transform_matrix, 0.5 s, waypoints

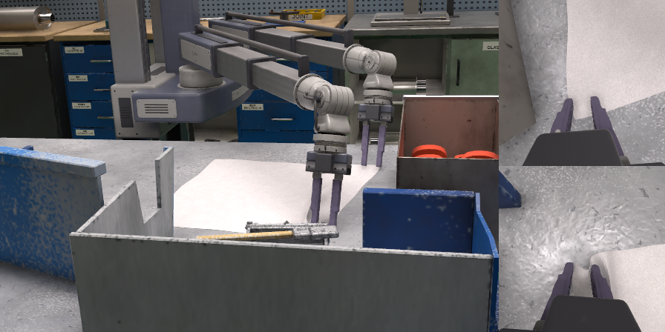R 526 -936 15, -6 -35 -93, -99 16 0, 24. L 590 -544 16, -6 -35 -93, -99 16 0, 25. Camera 699 -2167 550, -24 92 -31, 97 23 -5
right matrix: -0.152 -0.987 -0.056 0.526 -0.922 0.162 -0.352 -0.936 0.357 -0.002 -0.934 0.015; gripper: 0.024
left matrix: -0.151 -0.987 -0.059 0.590 -0.922 0.163 -0.350 -0.544 0.355 0.002 -0.935 0.016; gripper: 0.025

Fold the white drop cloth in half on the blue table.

right matrix: -0.153 -0.987 -0.055 0.525 -0.923 0.162 -0.348 -0.938 0.353 -0.003 -0.936 0.045; gripper: 0.025
left matrix: -0.151 -0.987 -0.060 0.589 -0.923 0.162 -0.350 -0.545 0.355 0.002 -0.935 0.046
